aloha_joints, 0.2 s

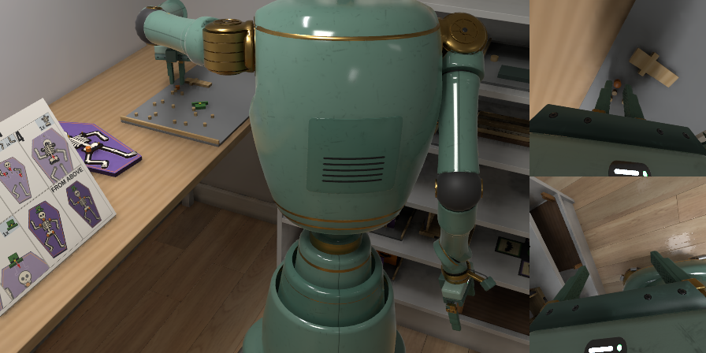R joints -41 -6 14 83 152 33 118, -29 -339 468, 0 -29 -96, -84 52 -16, 110. L joints 92 42 -97 50 120 -90 26, 615 422 818, 0 0 -100, -16 -99 0, 21. Torso joints 262. Base. Camera -1148 197 1648, 83 -2 -56, -3 -100 0
[1.600, 0.739, -1.689, 0.875, 2.090, -1.577, 0.447, 0.19, -0.720, -0.105, 0.249, 1.447, 2.658, 0.574, 2.061, 1.00, 0.262, 0.000, 0.000, 0.000]

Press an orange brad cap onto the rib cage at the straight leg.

[1.590, 0.732, -1.687, 0.862, 2.086, -1.568, 0.437, 0.19, -0.720, -0.105, 0.249, 1.448, 2.658, 0.574, 2.061, 1.00, 0.262, 0.000, 0.000, 0.000]
